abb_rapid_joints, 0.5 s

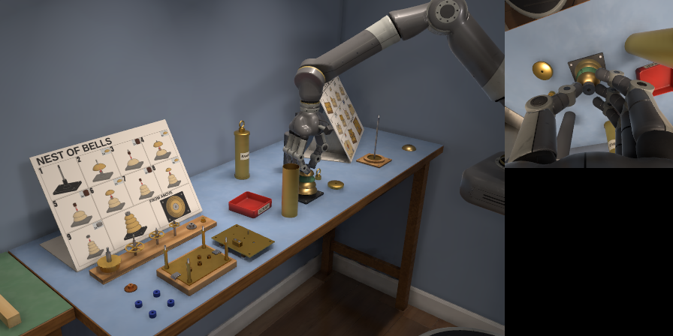R joints -15 38 22 88 -34 67 -55, 582 313 116, 0 0 -100, 20 98 0, 20, tips 0 -23 175, 30 19 178, 0 21 178, -30 19 178. Torso joints 755. Camera -373 1380 701, 69 -61 -39, -66 -75 0
MoveAbsJ [-15.3,37.9,22.3,88.2,-34.4,66.8,-54.8], vmax, fine, tool0;
g_MoveTo 20.5;
Set_thumb [0.0,-22.9,175.3];
Set_index [30.3,19.4,178.0];
Set_middle [0.0,20.9,178.2];
Set_ring [-30.3,19.4,178.0];
Set_torso [755.0];

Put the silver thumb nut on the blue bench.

MoveAbsJ [-11.7,38.3,27.8,87.9,-38.6,68.7,-81.2], vmax, fine, tool0;
g_MoveTo 2.2;
Set_thumb [0.0,-10.6,171.2];
Set_index [30.3,11.4,175.0];
Set_middle [0.0,11.1,175.0];
Set_ring [-30.3,11.4,175.0];
